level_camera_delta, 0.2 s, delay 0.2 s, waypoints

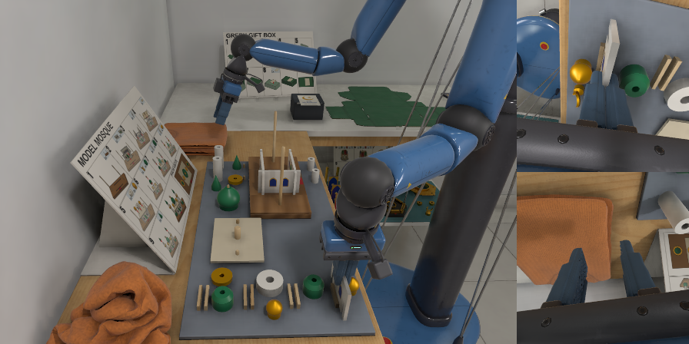R -112 446 1096, -33 94 -7, 21 0 -98, 40. L 163 507 495, 0 99 14, -100 0 -4, 5. Base. Camera 574, 1 51 86, 100 -2 0

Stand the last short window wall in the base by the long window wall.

R500500500 L499451530500489499495 B500500500
